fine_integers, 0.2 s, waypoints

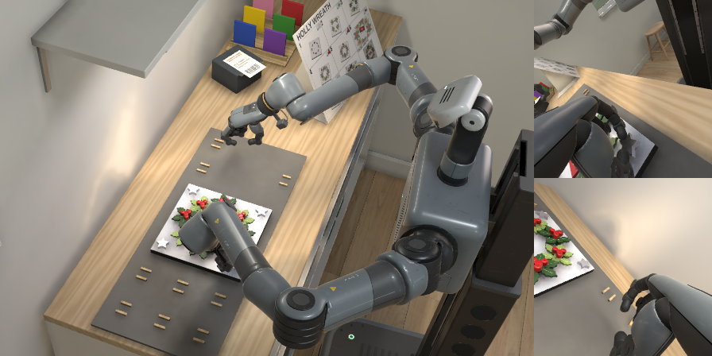R 574 -212 99, 0 0 -100, 98 20 0, 16, tips 17 24 108, 26 68 109, 6 44 74, -13 40 66. L 491 135 42, 0 -1 -100, 44 90 0, 5, tips 17 -30 107, 25 -58 109, 6 -45 63, -14 -43 56. Base. Camera 241 1154 1486, 12 -67 -73, -96 -26 7
57412,-21248,9907,19904,24269,-36,1617,1741,2359,10779,2592,6833,10894,560,4419,7437,-1309,4006,6646,49078,13541,4185,7071,30606,-81,537,1671,-2975,10733,2496,-5833,10939,560,-4492,6337,-1354,-4259,5623,0,0,0

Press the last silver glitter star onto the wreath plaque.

57421,-21269,9897,19905,24269,-37,1654,1740,2311,10735,2616,6836,10891,560,4423,7410,-1320,4035,6618,48992,13546,3871,6669,30694,-218,0,1823,-3502,10537,2451,-5221,10575,560,-4448,6363,-1343,-4263,5615,3,0,1
